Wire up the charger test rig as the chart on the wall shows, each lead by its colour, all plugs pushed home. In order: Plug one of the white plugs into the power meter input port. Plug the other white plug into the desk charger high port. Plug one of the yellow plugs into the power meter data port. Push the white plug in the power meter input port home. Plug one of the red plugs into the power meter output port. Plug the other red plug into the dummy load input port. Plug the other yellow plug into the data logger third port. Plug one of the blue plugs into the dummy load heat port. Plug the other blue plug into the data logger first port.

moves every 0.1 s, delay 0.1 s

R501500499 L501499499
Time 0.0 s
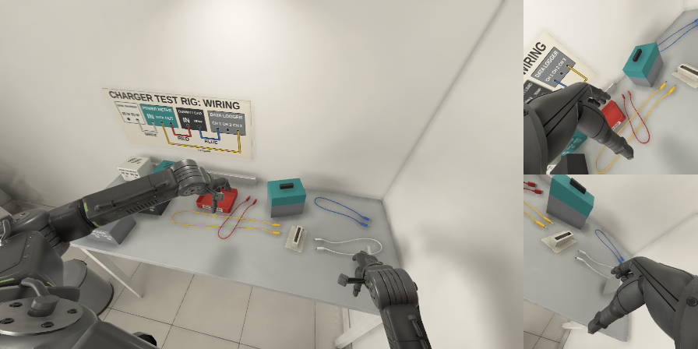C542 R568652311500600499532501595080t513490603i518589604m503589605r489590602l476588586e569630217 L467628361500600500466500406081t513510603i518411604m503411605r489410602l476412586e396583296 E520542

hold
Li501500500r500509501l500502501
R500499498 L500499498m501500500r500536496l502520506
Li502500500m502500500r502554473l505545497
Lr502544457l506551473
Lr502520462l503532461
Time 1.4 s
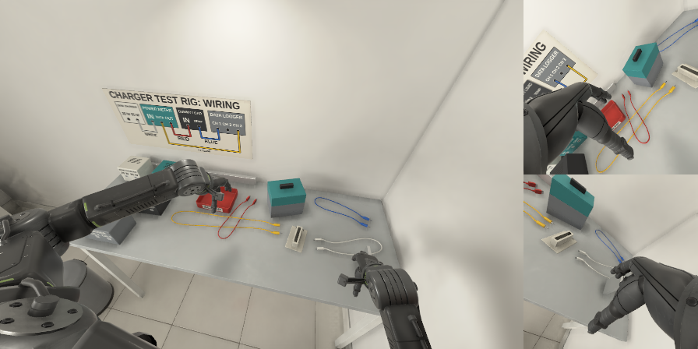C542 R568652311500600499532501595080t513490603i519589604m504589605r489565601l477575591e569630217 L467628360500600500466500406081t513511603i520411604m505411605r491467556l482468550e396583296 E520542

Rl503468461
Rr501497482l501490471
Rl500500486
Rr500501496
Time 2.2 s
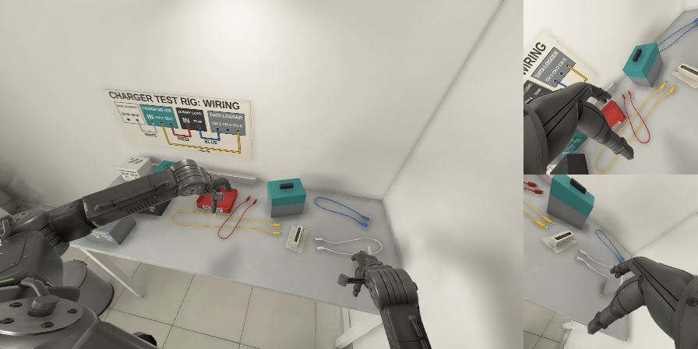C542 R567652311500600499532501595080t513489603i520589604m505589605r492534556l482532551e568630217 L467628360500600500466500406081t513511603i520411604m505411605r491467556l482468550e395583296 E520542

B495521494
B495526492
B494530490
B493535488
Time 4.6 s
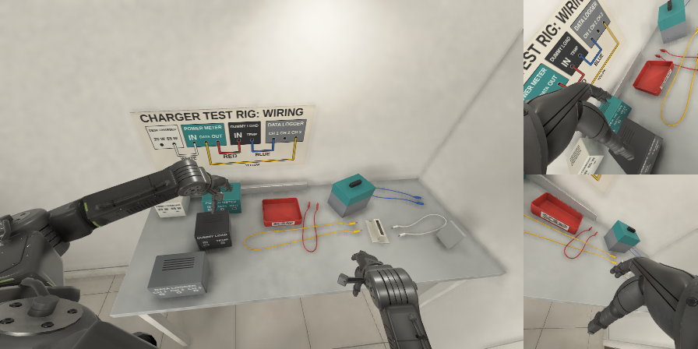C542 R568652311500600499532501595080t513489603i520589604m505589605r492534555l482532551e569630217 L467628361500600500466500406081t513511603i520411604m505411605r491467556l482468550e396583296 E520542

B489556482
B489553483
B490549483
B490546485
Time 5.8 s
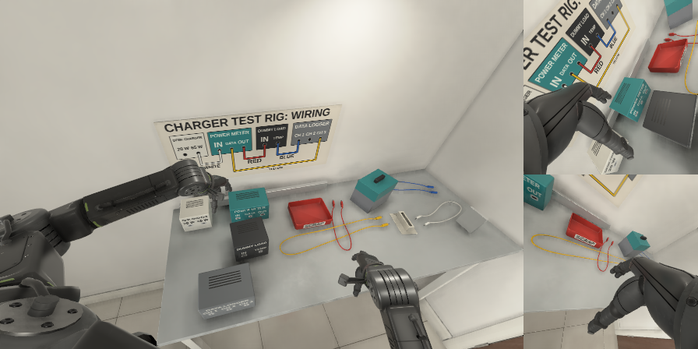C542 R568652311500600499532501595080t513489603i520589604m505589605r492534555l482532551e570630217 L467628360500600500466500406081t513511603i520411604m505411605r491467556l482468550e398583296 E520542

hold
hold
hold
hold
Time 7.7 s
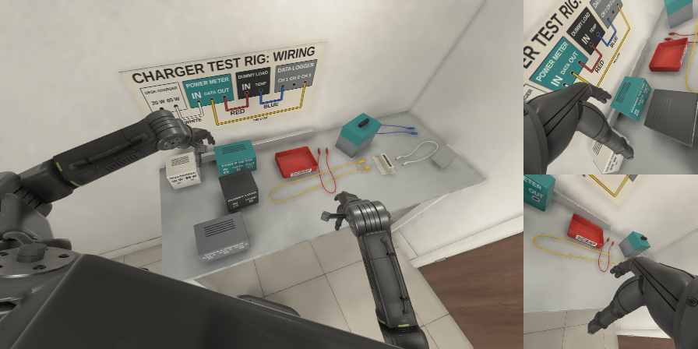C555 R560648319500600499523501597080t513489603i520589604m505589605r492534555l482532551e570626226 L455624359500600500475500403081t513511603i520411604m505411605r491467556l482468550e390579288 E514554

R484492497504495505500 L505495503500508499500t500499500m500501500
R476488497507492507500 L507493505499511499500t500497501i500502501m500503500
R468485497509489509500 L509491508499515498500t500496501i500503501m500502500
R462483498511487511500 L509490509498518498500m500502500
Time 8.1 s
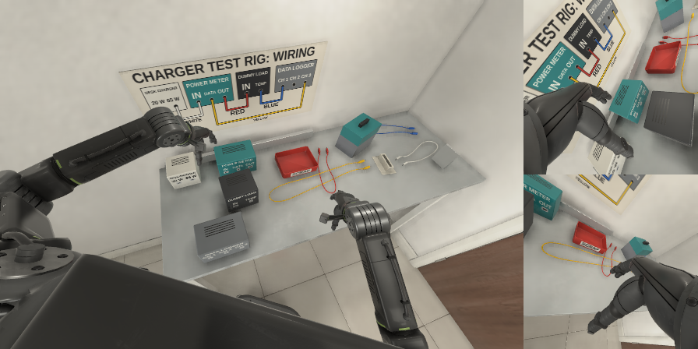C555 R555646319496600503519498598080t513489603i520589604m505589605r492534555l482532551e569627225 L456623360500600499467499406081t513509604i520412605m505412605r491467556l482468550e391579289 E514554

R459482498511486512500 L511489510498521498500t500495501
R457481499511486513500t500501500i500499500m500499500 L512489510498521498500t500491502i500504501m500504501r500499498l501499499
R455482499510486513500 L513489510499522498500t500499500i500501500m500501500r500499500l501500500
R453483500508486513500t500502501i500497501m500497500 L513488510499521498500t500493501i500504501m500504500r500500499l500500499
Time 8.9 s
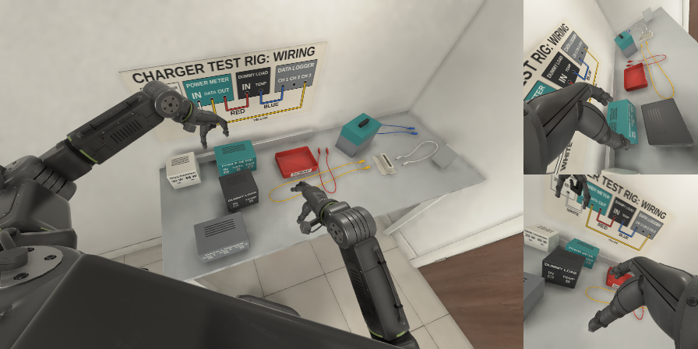C555 R522633319464592514488481597079t513493604i520584606m505586605r492534555l482532551e568627228 L464616368503600493425498434070t513500605i520419606m505417605r492466555l482467550e400579300 E514554

R445478502489486510500t500499500i500500499m500498500r500499500e512488557 L513489510499522497500t500497500i500502500m500504500r500500499
R444476502487486509500t500502500i500494500m500493500r500500501e512482566 L513489510499521498500t500491499i500506500m500507500r500500498l500500498e522496521
R449478502487487507500t500505499i500491499m500490500r500500501e508479564 L512490509499519498500t500503499i500501500m500501500r500500501l499500500e520491520
R456481501488488506500t500508499i500496500m500489500e505478557 L510491507499516499500t500505499r500500501l500500501e517487519
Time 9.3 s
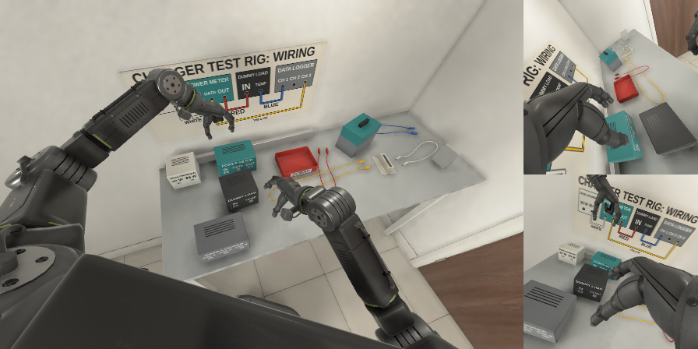C555 R502626320454589496474491596069t513498606i520579606m505581605r492534556l483533550e571622247 L468612372504599490411499455052t513490605i520426606m505426605r492466554l482467549e407578306 E514554

R468486500491491504500t500507499i500496500m500495500e503481542 L508493504499512499500e512488514
R480490499493494503500t500502499i500497500m500497500e502486529 L505494501500508499500e508491509
R490494498t500505500i500495500m500496500r500500499e502491516
Rt500514499i500492500m500491499r500500497l500500498
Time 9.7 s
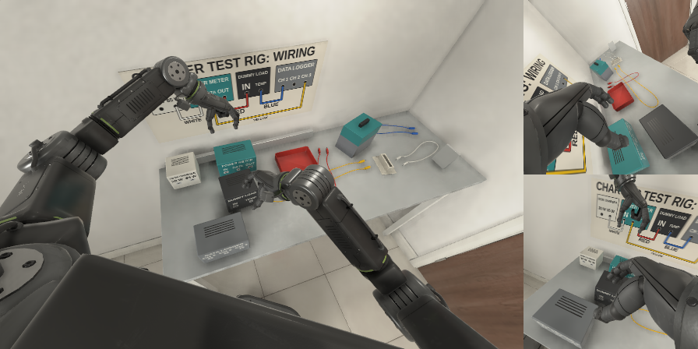C555 R492622319451586483466499594054t513506605i520573606m505573605r492534556l483533550e571618257 L470610373504599489406500467061t513497604i520424605m505424605r492466556l482467550e409575309 E514554

Rt499500500i501500500m500501500r499500500l500500501
Rt500496500i500502500m500503500r500500501l500500501
hold
hold
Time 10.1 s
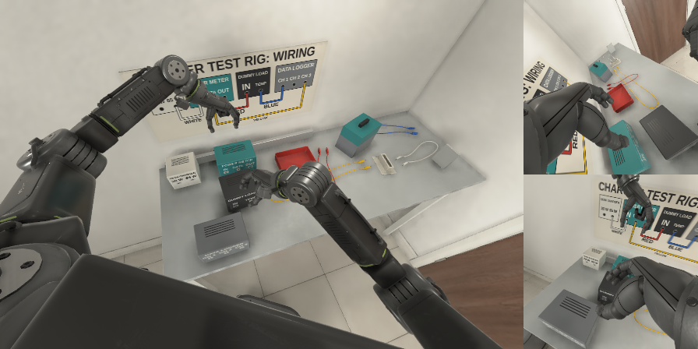C555 R491621319451585481465500594050t512509604i520571606m505571605r492534556l482533550e572617259 L470610373504599489405501468061t513497604i520424605m505424605r492466556l482467550e409575309 E514554

hold
hold
R502499498 L502498497
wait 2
L501499498
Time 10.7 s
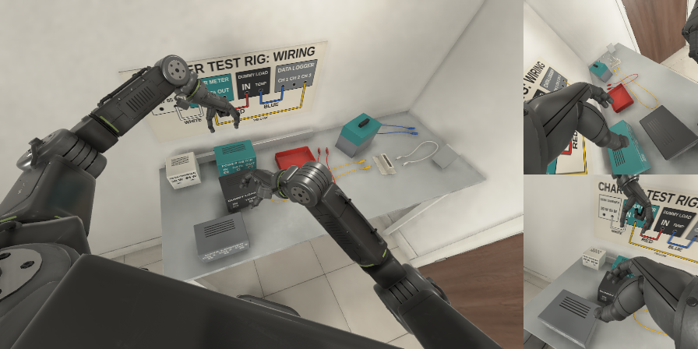C555 R491621319451585482465500594052t513507604i520571606m505572605r492534556l482533550e572617259 L470610373504599489405501468061t513497604i520424605m505424605r492466556l482467550e409575309 E514554

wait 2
R501501498 L501500498
R501504498e500505500 L501504498e502505502
R501510498e500511500 L501510498e502511502
R501517499e499519501 L501517499e502518502
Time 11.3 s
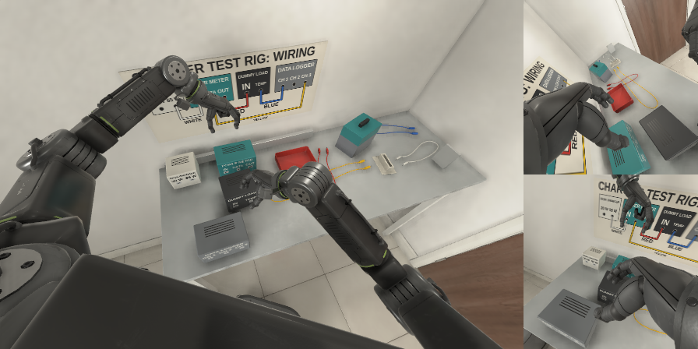C555 R491621319451585482465500594052t513507604i520571606m505572605r492534556l482533550e572616259 L470610373504599489405500468061t513497604i520424605m505424605r492466556l482467550e409575309 E514554

R500524499e500524501 L501523499e502524502
R500530499e500527499 L501529499e503528501
R501531499e500527498 L501531498e503529501
R501529498e500526498 L500529498e502528501
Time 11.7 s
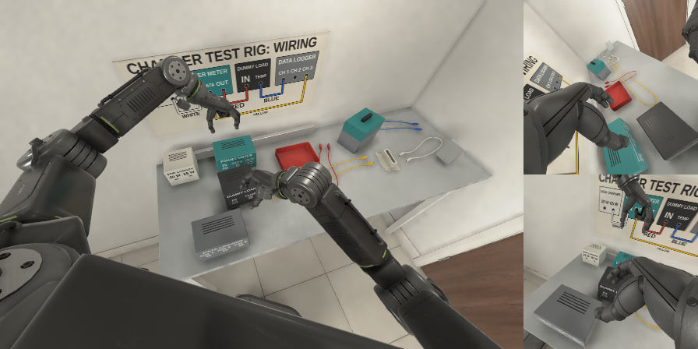C555 R491622319451585481465500594052t513507604i520571606m505572605r492534556l482533550e572616259 L471611373504599489405500468061t513497604i520424605m505424605r492466556l482467550e409574309 E514554

R501526498e500525500 L500525498e502526501
R501525498e500525501 L500524498e502525502
R501525499e500526501 L501525498e502526502
R501525499e500526501 L501525499e502526502
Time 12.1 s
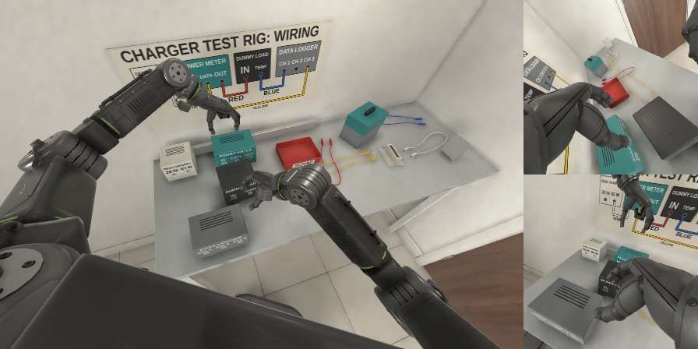C555 R491623319451585482465500594052t513507604i520571606m505572605r492534556l482533550e572616258 L470611373504599489405500468061t513497604i520424605m505424605r492466556l482467550e409575309 E514554

R501526499e500526501 L501526499e502526502
R500524499e500526501 L501524499e502526502
R500525498e500526501 L501525498e502526501
R500525498e500526501 L501525498e502527501
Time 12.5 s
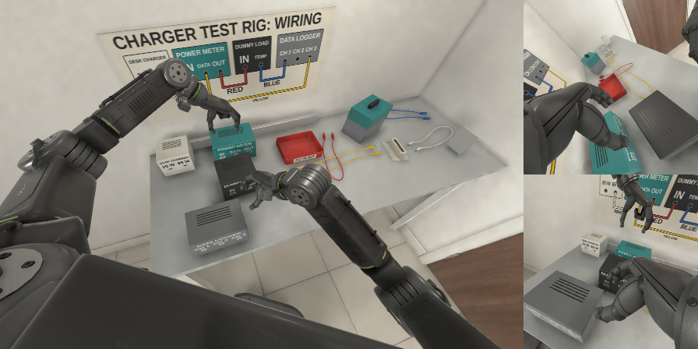C555 R491623319451585481465500594052t513507604i520571606m505572605r492534556l482533550e572616258 L470611373504599489405500468061t513497604i520424605m505424605r492466556l482467550e409574309 E514554

R501526498e500526500 L500526498e502527501
R501526499e500526500 L500525498e502526501
R501525499e500525501 L501524499e502525502
R501524499e500525501 L501524499e502525502
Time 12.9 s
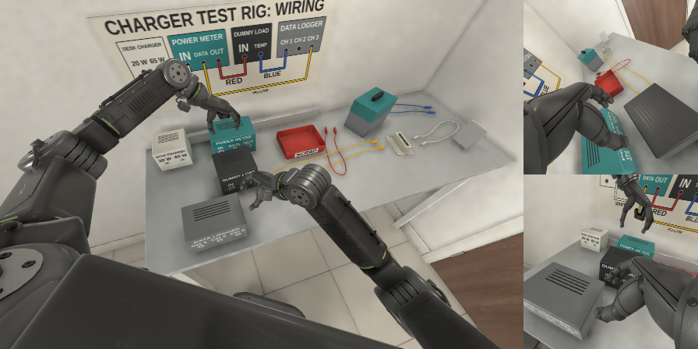C555 R491623319451585482465500594052t513507604i520571606m505572605r492534556l482533550e572617258 L470611373504599489405500468061t513497604i520424605m505424605r492466556l482467550e409576309 E514554

R501525499e500525501 L501525499e502526502
R501525499e500526501 L501525498e502526501
R500524499e500526501 L501524498e502526501
R500520499e499525503 L500520498e502524502
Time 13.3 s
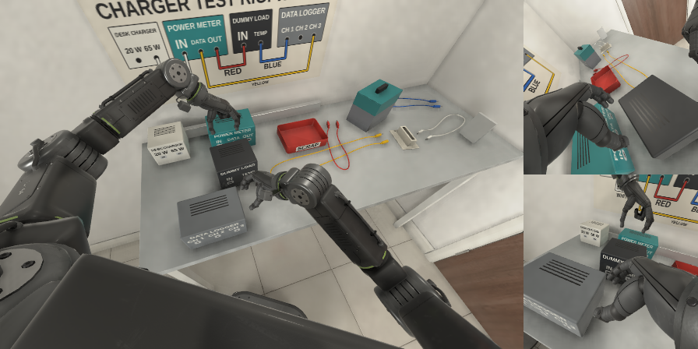C555 R491623319451585481465500594052t513507604i520571606m505572605r492534556l482533550e572616258 L471611373504599489405500468061t513497604i520424605m505424605r492466556l482467550e409574309 E514554

R500514499e499520504 L500514499e502519502
R501508499e500512503
L501502499
hold
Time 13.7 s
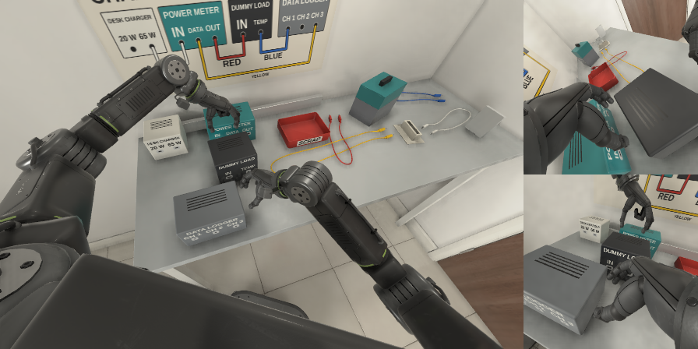C555 R491621319450585481465500594052t513507604i520571606m505572605r492534556l482533550e572617259 L470609373504599489405500468061t513497604i520424605m505424605r492466556l482467550e409575309 E514554

L501500498
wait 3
R500503498 L501502498
R500508497e507498500 L501505498e500498501
R500516495e511498498 L501510497e500497501
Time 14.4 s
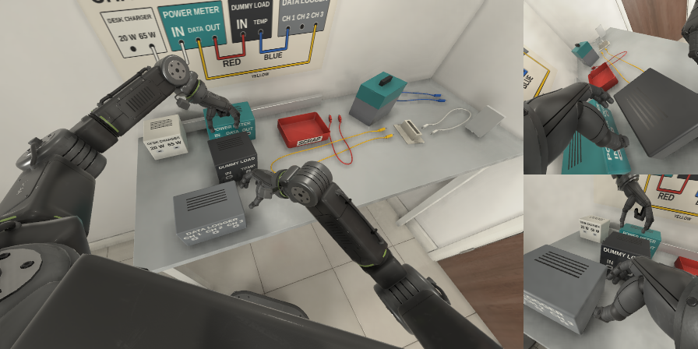C555 R491622319451585481465500594052t513507604i520571606m505572605r492534556l482533550e572617259 L470610373504599489405501468061t513497604i520424605m505424605r492466556l482467550e409575309 E514554

R499522493e511499495 L501515497499501501500
R498524493e505503491 L501522497
R496523493500499501500 L502525498
R494516494 L502531497500500501500
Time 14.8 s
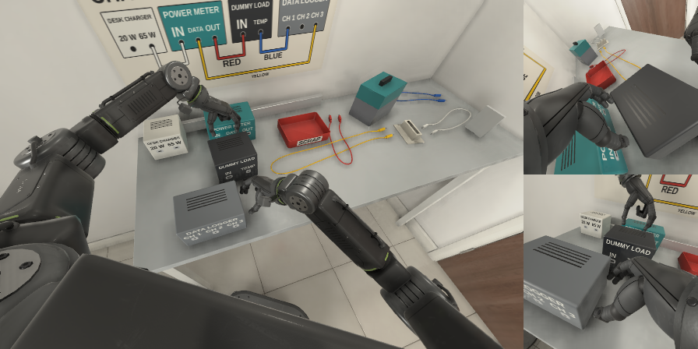C555 R491628318451585482465500594052t513507604i520571606m505572605r492534556l482533550e575617258 L471613373504599489405501469061t513497604i520424605m505424605r492466556l482467550e409575309 E514554

R492509496 L503537497
R486505496 L505538493498503504500
R501501504499500500500 L500503504499500500500t500499500i501501502m500502500
Li502500503
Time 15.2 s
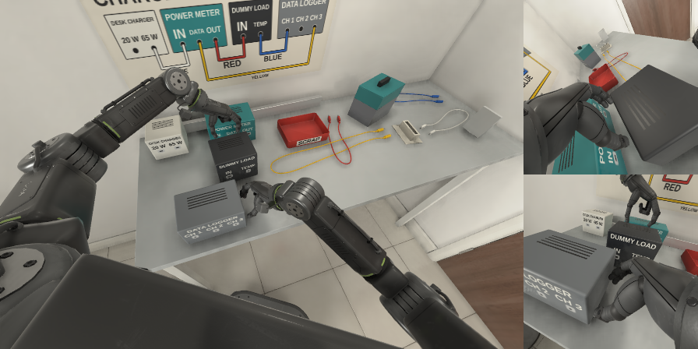C554 R488632318450585483465498594054t513507604i516574605m505572605r492534556l482533550e573618258 L471615375511599492405508468060t513497604i517426603m505424605r492466556l482467550e408577311 E514554

Ri503497500 Li502500503
Ri501499500 Li499500502
Li498499501
Ri500501500 L501502499
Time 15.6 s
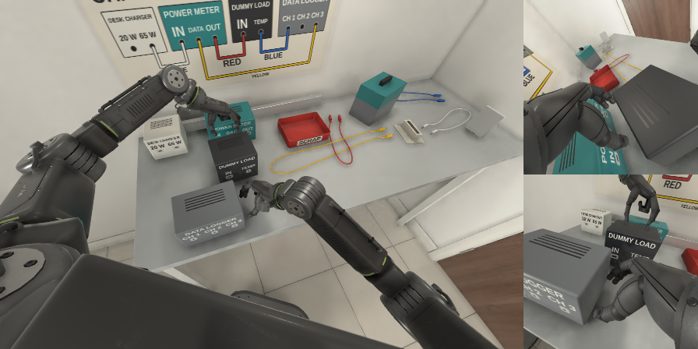C554 R490631318450585482465499594052t513507604i520571605m505572605r492534556l482533550e575618256 L471614374512599490406508468058t513497604i522427606m505425605r492466556l482467550e409576309 E514554

L500502499500500503500i497498500
L500501499
L500500498i497498499
Li497498499
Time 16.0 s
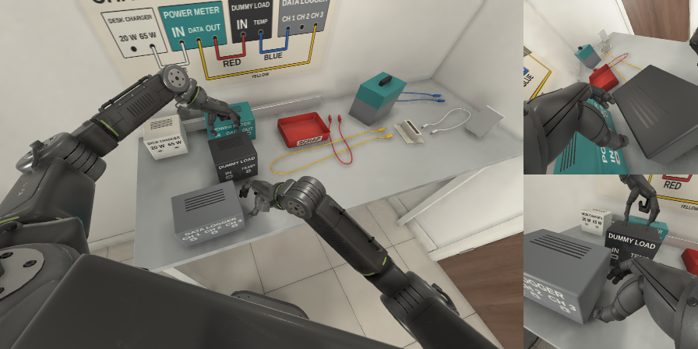C554 R490631318450585482465499594053t513507604i520572605m505572605r492534556l482533550e575618256 L471614374510599490405507468058t513497604i521426606m505425605r492466556l482467550e408576309 E514554

L500499498t500501500i497496499m500498500
R500500499 L500498499500498502500i499497499
R499501498500501500500 L500497499499496502500i501499500
R498501498500503500500 L500496499498492504500i502501500
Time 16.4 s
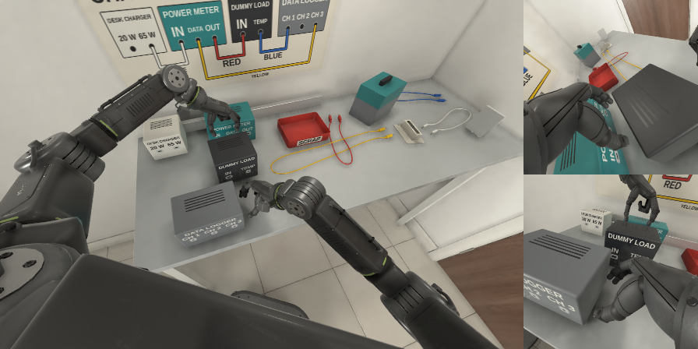C555 R490631317450585482465500594053t513507604i520572605m505572605r492534556l482533550e575618256 L471614374509599490406505468061t513497604i518423605m505424605r492466556l482467550e408576308 E514554

R497501499500504500500 L500497499497490505500
R496502500500505500500 L500501499498491504500
R495502500500506500500 L500507499
R494502499500505500500e494501499 L500513499500498501500
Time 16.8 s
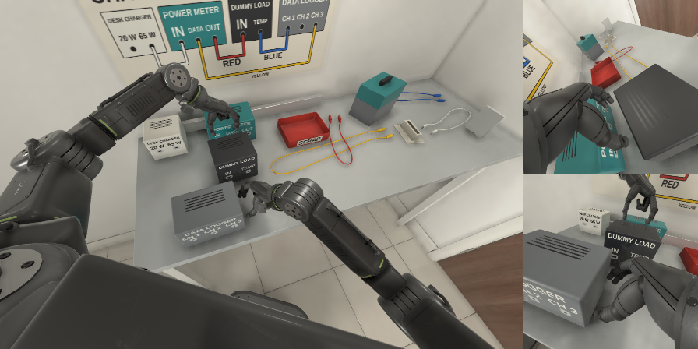C555 R489632317449585484469500595053t513507604i520572605m505572605r492534556l482533550e572619255 L470613374505599488409500458061t513497604i520423605m505424605r492466556l482467550e407575308 E514554

R493500497500504500500e497498502 L501516498
R492499496e499497505 L501517498
R489499494e498498506 L502517497
R485500493500501500500e494500504 L501515496
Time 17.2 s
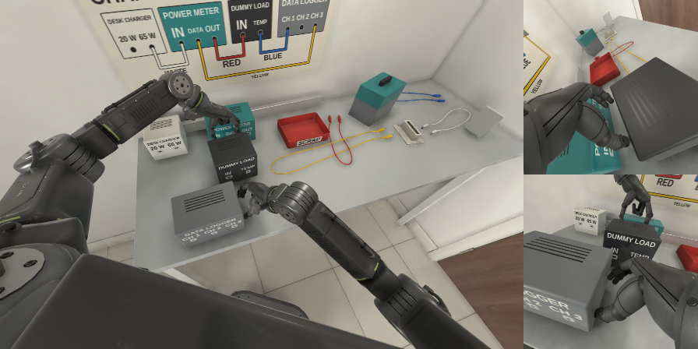C555 R487632317449585486474500597052t511507604i518572605m505572605r492534556l482533550e571619256 L470619374505599488410499457061t513497604i520423605m505424605r492466556l482467550e407577308 E514554

R483500491 L501513493500501500500
R482500490500501500500t505499500 L503508490500503500500
R482500490t506499500i503499500 L506504487500506500500
R484500491t508499500 L509502484500508500500
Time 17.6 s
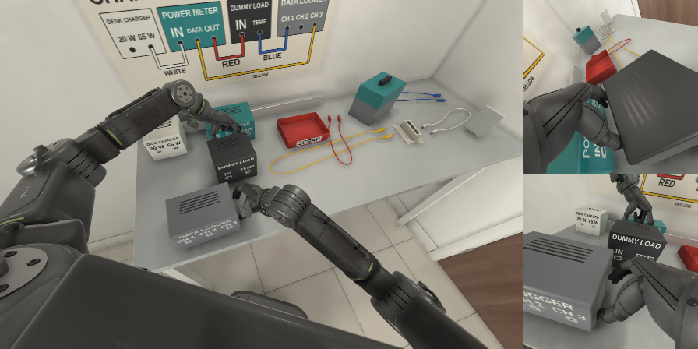C555 R483632316449585487475500597052t508507604i517573605m505572605r492534556l482533550e569619256 L471623372504599488409499458061t512497604i519423605m505424605r492466556l482467550e407578307 E514554

R486500493t509499501 L511502481500510500500i502501500
R491499494501500501500i504498501 L513502477499511500500t504501501i505501501
Rt509500501i504498501 L513502475499512501500i506502501
Rt509500501 L512503476499511501500t507502501i507503501
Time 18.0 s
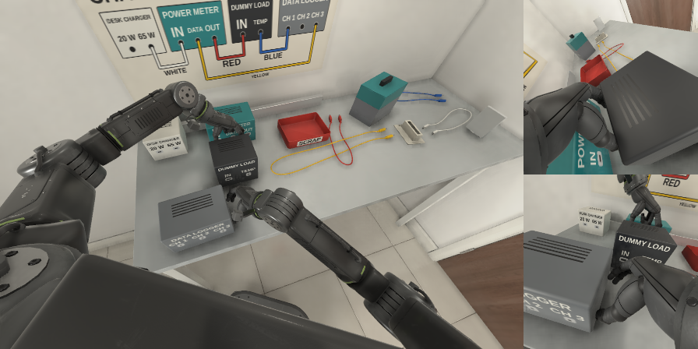C555 R479632313449585487476500597053t510506604i519572605m505572605r492534556l482533550e566620254 L473623368504599488406499466062t508497604i515422605m505423605r492466556l482467550e408579305 E514554

R497498496500500500500t509500500 L509504478500509501500t509502500
L507504482500507500500t507499500i506503501m501502500
R498498496t505500500i501500500 L504504486t506493501i505506501m501505500r500500498l500500498
Rt501506500i499498500m500497500r500500499l500500499 Lt506488500i504509501m500507499
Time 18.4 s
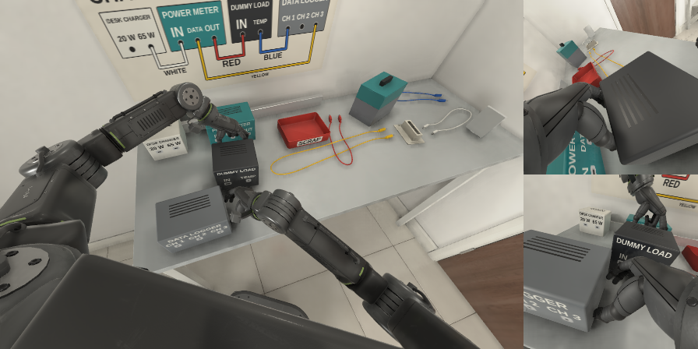C555 R479632313449585488476500597053t513506605i521571606m505572605r492534556l482533550e566620254 L476623364502599487403499474061t507496604i515421605m505423605r492466556l482467550e408579306 E514554

Rt500511500i498495500m500495500r500500497l500500498 Lt506493501i504508501m500504500r500500497l501500498
Rt500509500i499496500 Lt506497501i504507501m500501500l501500498
Rt501505500m500499500l500500498 Lt505501501i504506501m500498501r500500498
R502500497t501499500i500500499m500502500r500500498l500500498 Lt505503500i504505500m500497500r500500498l500500498
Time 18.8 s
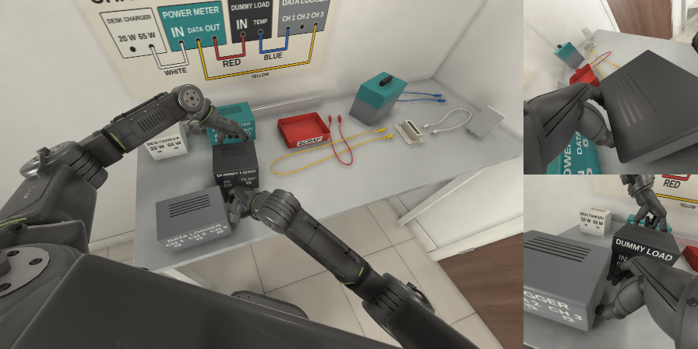C555 R479632313449585488476500597043t512513605i519570606m505568605r492534553l482533548e566620255 L477624363502599487403499476054t507491604i516421605m505428605r492466553l483467548e408579306 E514554

R504501497t500497500 L501500496t505503500i503504501r500499499l500499499
R510501496t500496500i500501500m500502500r500501499 L500500497t505503500r500499500
R517499496t500494500i500503500m500503500r500500502l500500502 L500500499t505504500i503503501r500500501l500500501
R500499498r500499503 L501499498500500500500m500499500r500500502l500501502
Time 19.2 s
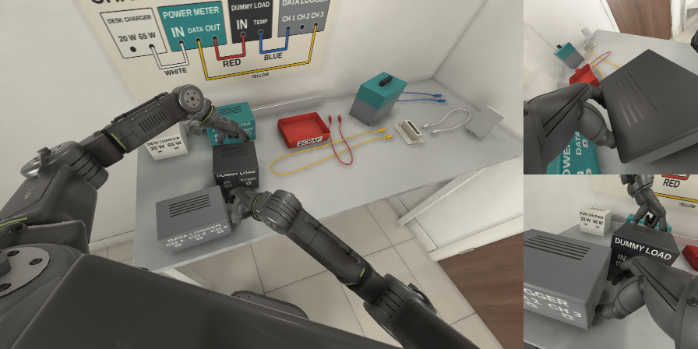C555 R480633313449585487476500597046t513511605i520570605m505570605r492534552l482533547e567620254 L477624363502599487403499476057t508492604i517421605m505425605r492466551l482466546e408580306 E514554

Rl500500502
R491500500r500500502l500500501
Rl500500501
hold
